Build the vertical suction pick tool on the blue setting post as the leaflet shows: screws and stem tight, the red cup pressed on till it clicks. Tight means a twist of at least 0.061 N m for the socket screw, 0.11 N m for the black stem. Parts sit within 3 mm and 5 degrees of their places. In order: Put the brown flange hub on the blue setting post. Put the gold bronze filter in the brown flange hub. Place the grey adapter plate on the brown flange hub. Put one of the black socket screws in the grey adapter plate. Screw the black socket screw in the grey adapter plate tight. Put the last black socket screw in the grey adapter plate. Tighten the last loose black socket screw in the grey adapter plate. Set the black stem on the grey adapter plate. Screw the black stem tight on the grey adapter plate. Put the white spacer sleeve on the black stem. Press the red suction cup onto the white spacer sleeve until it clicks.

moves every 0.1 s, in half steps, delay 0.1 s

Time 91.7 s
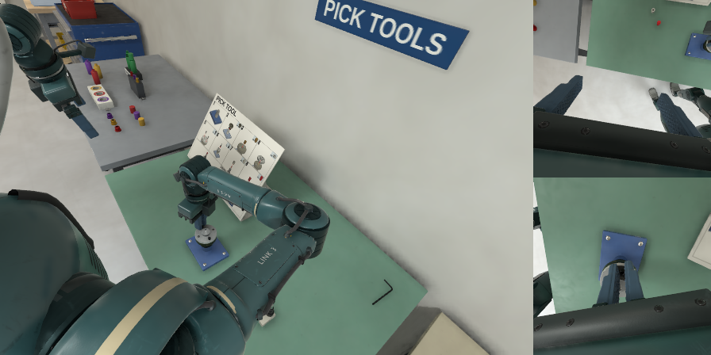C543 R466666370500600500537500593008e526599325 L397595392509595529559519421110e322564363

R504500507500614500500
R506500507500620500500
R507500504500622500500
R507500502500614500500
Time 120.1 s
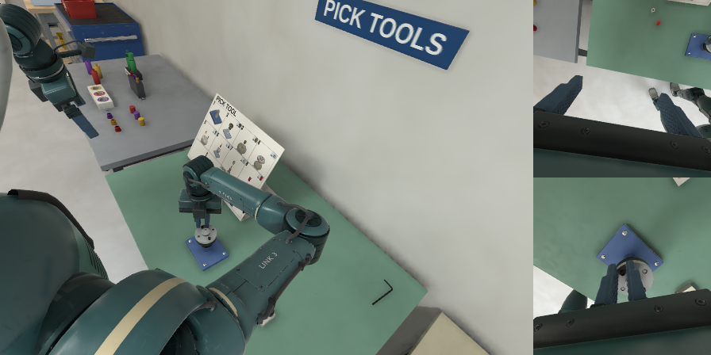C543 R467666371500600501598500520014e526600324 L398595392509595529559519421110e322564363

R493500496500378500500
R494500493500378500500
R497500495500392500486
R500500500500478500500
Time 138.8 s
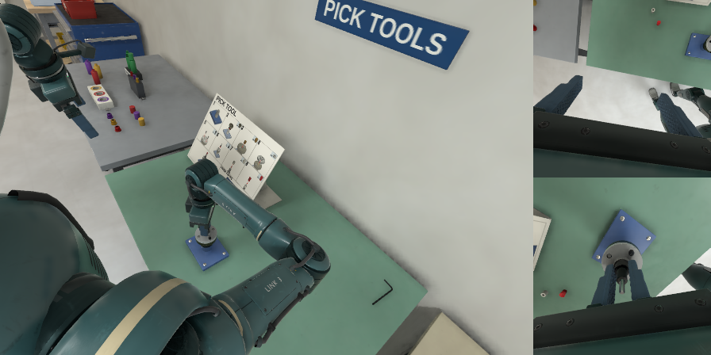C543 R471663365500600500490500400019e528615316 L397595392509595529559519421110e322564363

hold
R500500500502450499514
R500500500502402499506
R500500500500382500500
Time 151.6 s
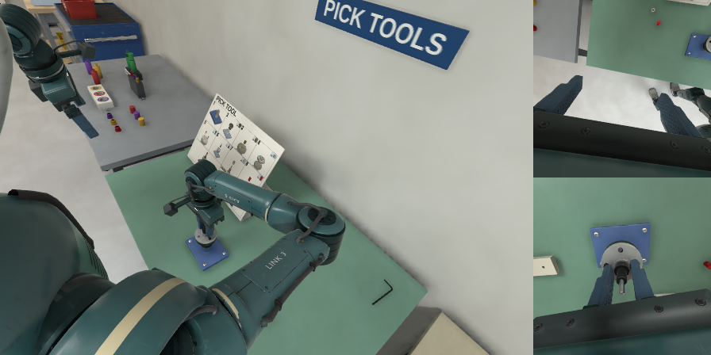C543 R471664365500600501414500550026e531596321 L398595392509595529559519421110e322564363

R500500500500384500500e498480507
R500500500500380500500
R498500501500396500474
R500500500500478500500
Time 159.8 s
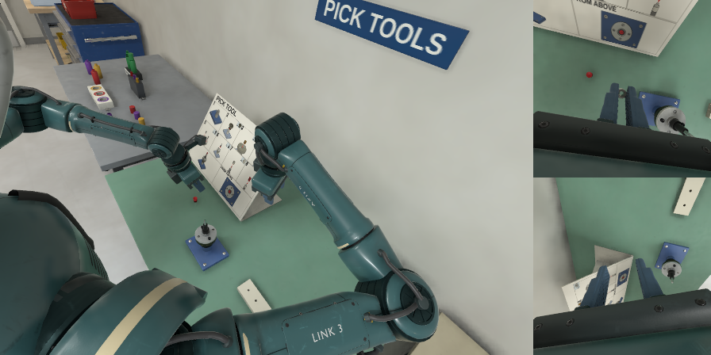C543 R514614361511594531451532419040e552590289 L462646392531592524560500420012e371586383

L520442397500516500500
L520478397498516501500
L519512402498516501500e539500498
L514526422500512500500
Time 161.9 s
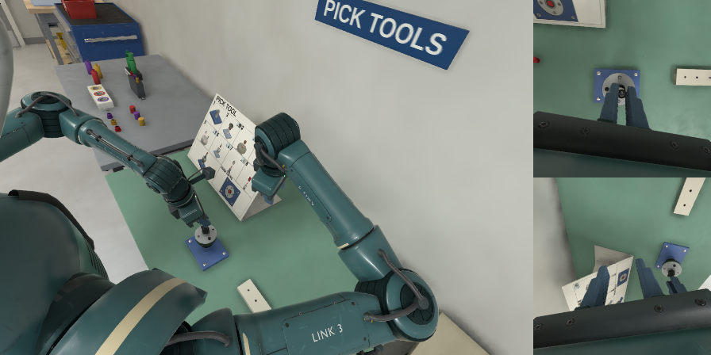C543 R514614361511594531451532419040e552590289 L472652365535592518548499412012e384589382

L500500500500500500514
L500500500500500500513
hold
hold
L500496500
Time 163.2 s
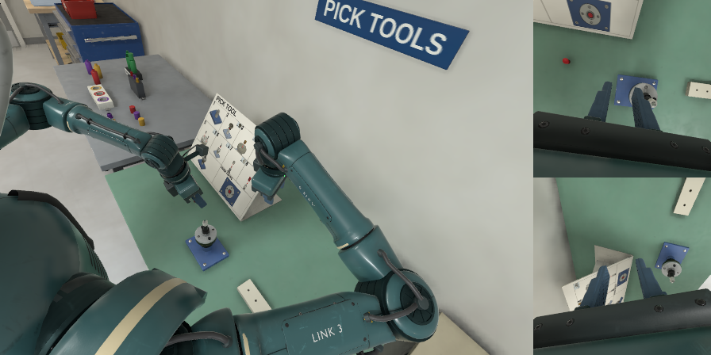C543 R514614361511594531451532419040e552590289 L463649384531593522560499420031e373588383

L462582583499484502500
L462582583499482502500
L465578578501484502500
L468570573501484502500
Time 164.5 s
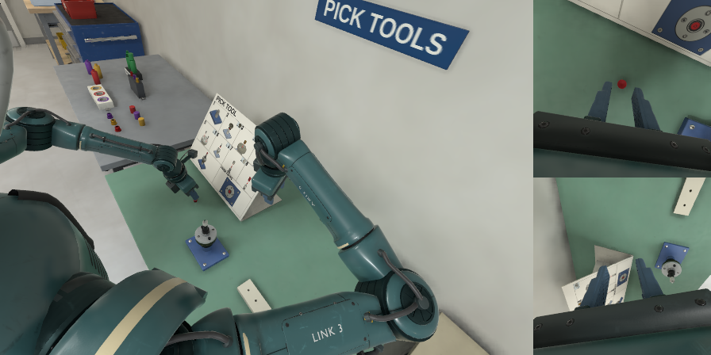C543 R514614361511594531451532419040e552589289 L450677412523594526575500434031e370599382

L506524507
L508534508
L508534508
L506526507501500502500
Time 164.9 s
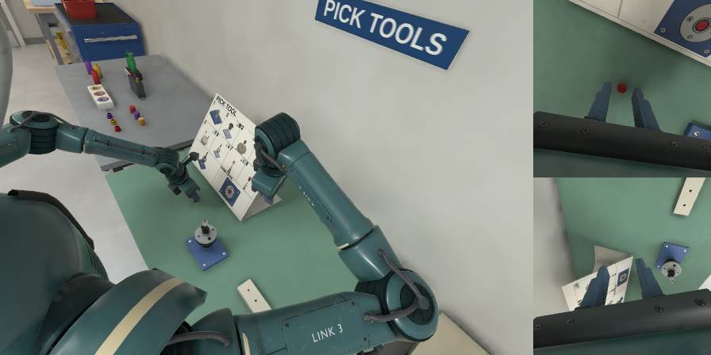C543 R514614361511594531451532419040e552589289 L452682414523594525575500434031e373603381

hold
hold
hold
L500500500500500500469
hold
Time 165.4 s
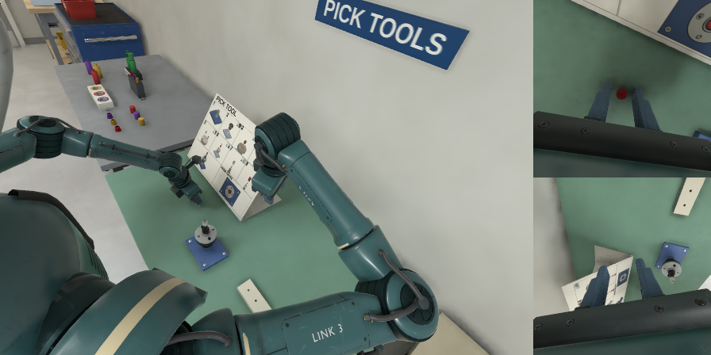C543 R514614361511594531451532419040e552589289 L452685414522594526575500434031e374604381

hold
hold
hold
hold
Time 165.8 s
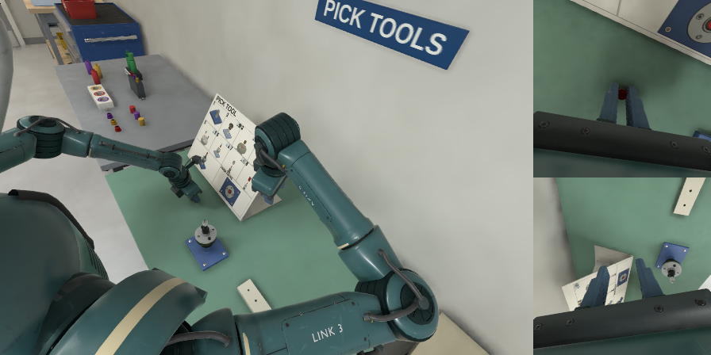C543 R514614361511594531451532419040e552589289 L452685414522594526575500434012e374604381

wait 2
L500476500
L502450493
L509428471500506500500
L518416443500512500500
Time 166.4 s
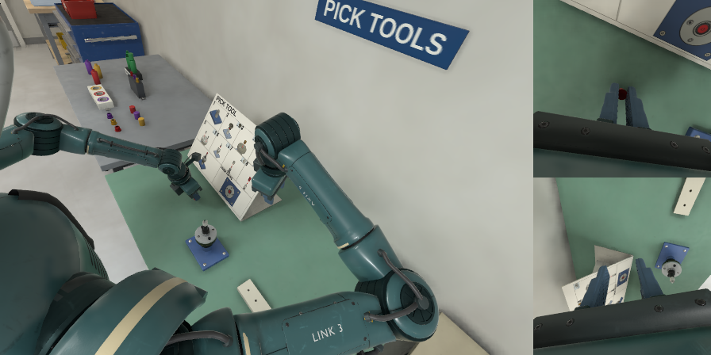C543 R514614361511594531451532419040e552589289 L453678413523594526575500433012e372599382

L524410425500514500500
L525406417498516501500e500446508
L525408415498518501500
L526408412498518501500
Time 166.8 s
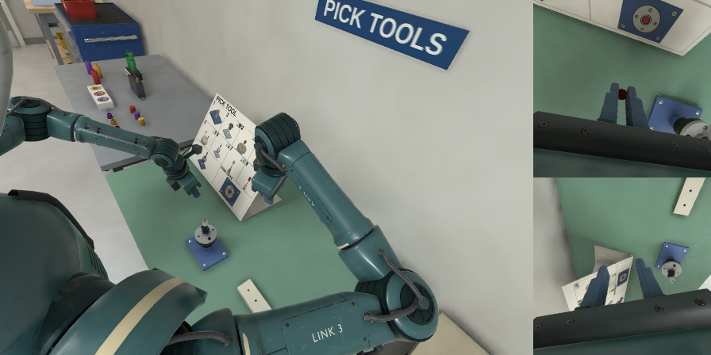C543 R514614361511594531451532419040e552590289 L458658397526594523567500425012e371589383

L528410412498516501500
L528418410498518501500
L529456405500520500500
L530494403500520500500
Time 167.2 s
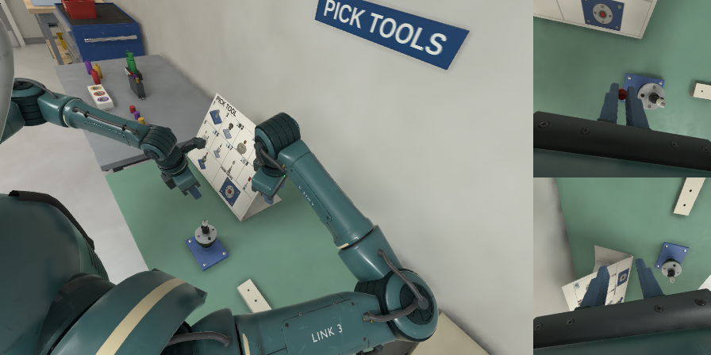C543 R514614361511594531451532419040e552590289 L463640378529594519556500417012e376581383

L523518422500514500500
L515522448500510500500
L508514475
hold
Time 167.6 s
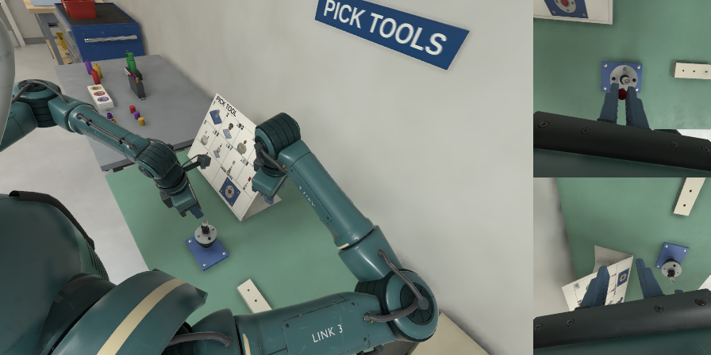C543 R515614361511594531451532419040e552590289 L468644364530594517548500412012e383583383

hold
hold
L512506507498500501500
L522510513
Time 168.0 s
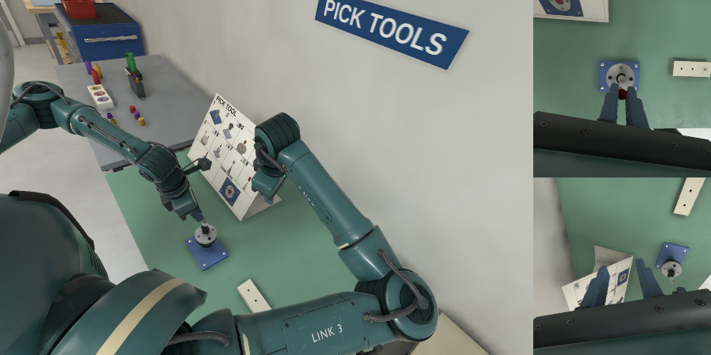C543 R514614361511594531451532419040e552590289 L469644364530594516548500412012e383583383

L522512511
L512512507501500502500
L503512503
L501512502500500500500
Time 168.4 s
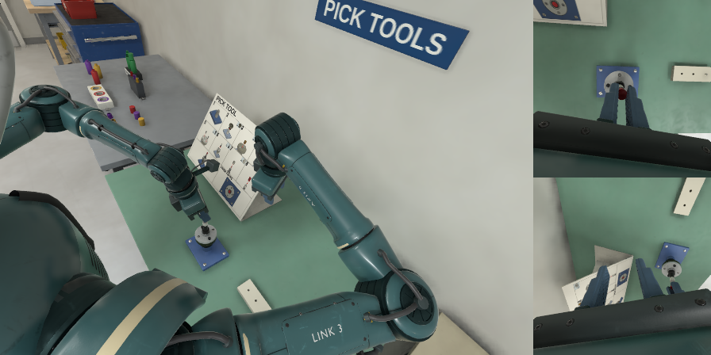C543 R514614361511594531451532419040e552590289 L472647365529594516548500412012e386585382

L500512500
L500512500
L500514500
L500516500
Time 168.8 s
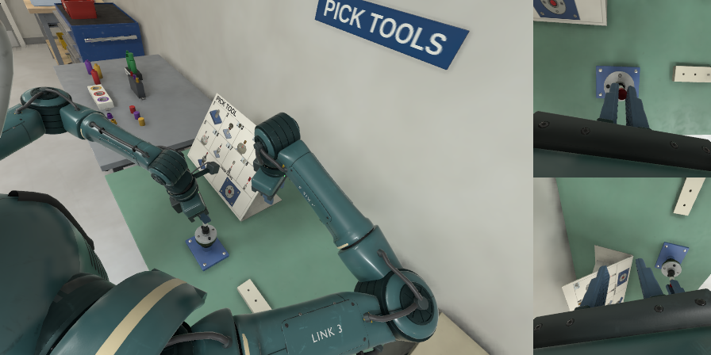C543 R514614361511594531451532419040e552590289 L472648365530594516548500412012e386586382

hold
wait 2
L500502500
L500498500
hold
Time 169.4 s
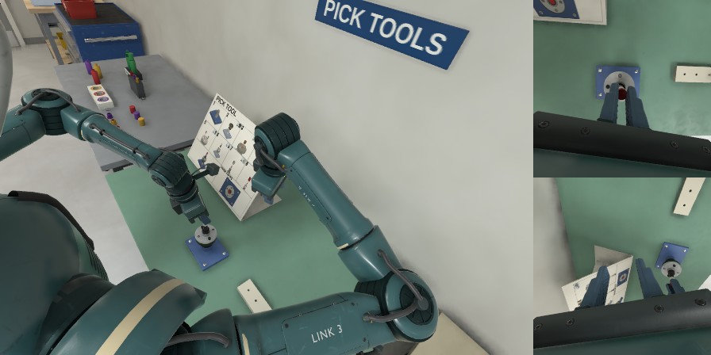C543 R514614361511594531451532419040e552590289 L472649365529594516548500412012e386586382

L500498500
hold
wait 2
L500500500500500500515
L500500500500500500514
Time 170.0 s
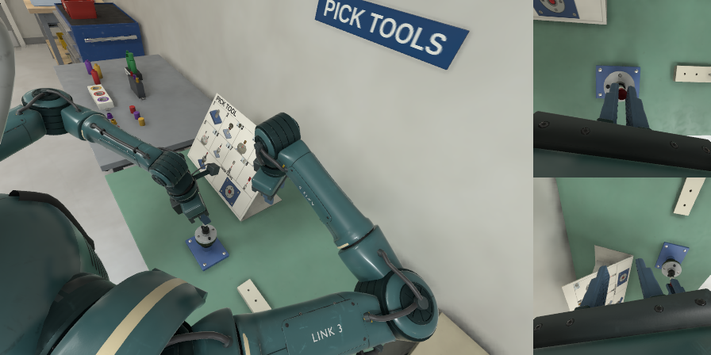C543 R514614361511594531451532419040e552590289 L472649366529594516548500412015e386586382

hold
hold
L500498500
L500482500
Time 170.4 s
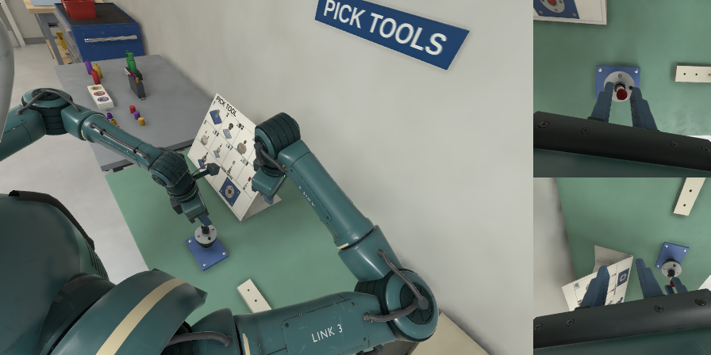C543 R514614361511594531451532419040e552590289 L472649365529594516548500412026e386586382

L497462503
L480448518500494500500
L462444535502486499540e458460505
Re501496498 L442454555502478499540
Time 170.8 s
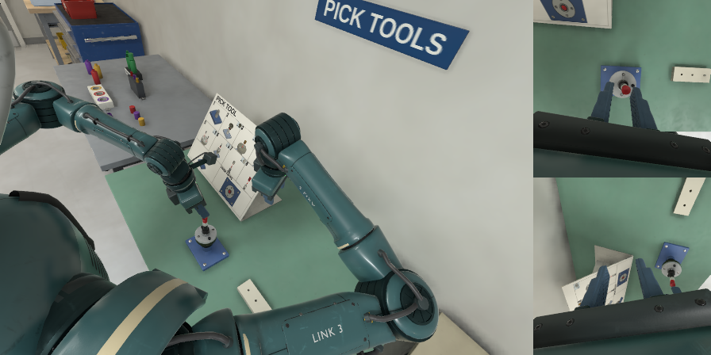C543 R515614361511594531451532419040e552590289 L468639369529594518552500414029e381580383

L427468569502474499540
L424474572502474499540
L433482561500478500532
L450484546500482500500
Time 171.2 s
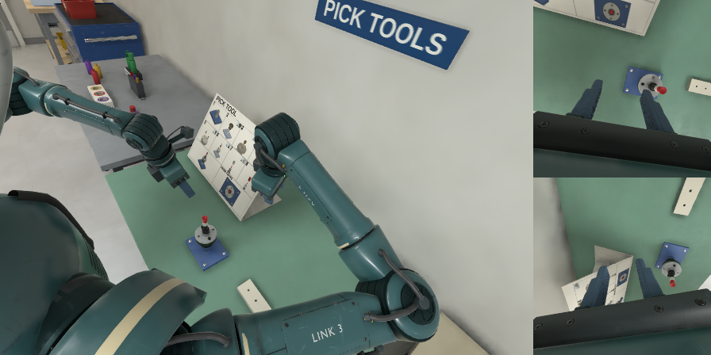C543 R514614361511594531451532419040e552589289 L453633383526594523566500425065e365576383

L467490532501488502500
L484494517502494501500
hold
hold
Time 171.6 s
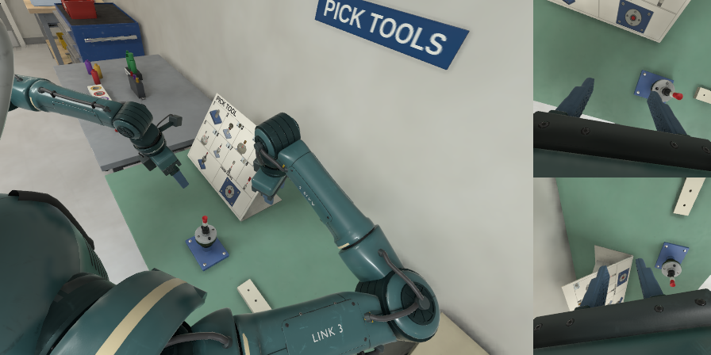C543 R514614361511594531451532419040e552589289 L448632387524594526571501429079e361576382

hold
hold
hold
hold
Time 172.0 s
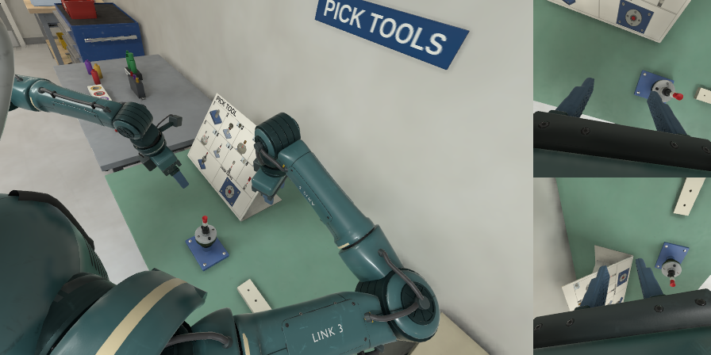C543 R514614361511594531451532419040e552589289 L448632387524594526570501429079e361576382

hold
hold
hold
hold
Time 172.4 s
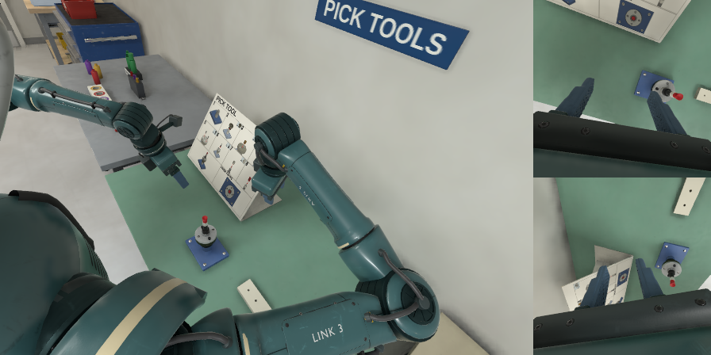C543 R514614361511594531451532419040e552589289 L448632387524594526570501429079e361576382

done
